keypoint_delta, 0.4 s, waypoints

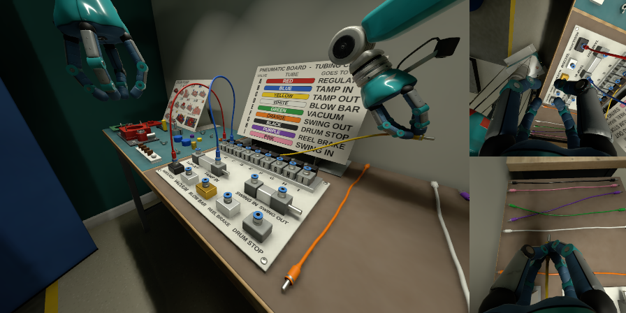R 353 84 302, 47 73 -50, -87 49 -11, 2, tips 0 -2 121, 7 0 123, 0 13 123, -12 0 123. L -196 14 285, 9 99 -4, -31 7 95, 32, tips 0 22 123, 23 0 123, 0 -23 123, -23 0 123. Base. Head 0 25. Camera 248, 0 43 91, 100 0 0

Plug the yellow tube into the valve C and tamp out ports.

R500500498497502500504497501t500512491i476500484m501478487r521501486 L500500499499500505502499496t500500500i500500500m500500500r500500500 B498504457
